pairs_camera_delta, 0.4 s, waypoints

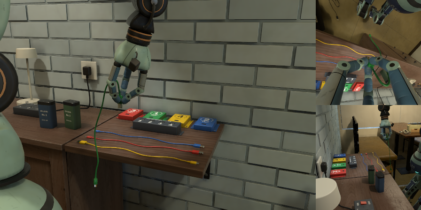R -94 -19 714, -30 89 34, -87 -40 28, 4, tips 0 -9 146, 9 6 147, -9 5 147. Base. Camera 1159, 1 -97 -26

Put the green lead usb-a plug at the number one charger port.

position x=+22 y=-20 z=+157 rotation rx=+0.1 ry=+0.1 rz=-0.2 grip=-4 thumb thumb_x=+0 thumb_y=+1 thumb_z=+0 index index_x=-11 index_y=-2 index_z=-5 middle middle_x=+11 middle_y=-3 middle_z=-5
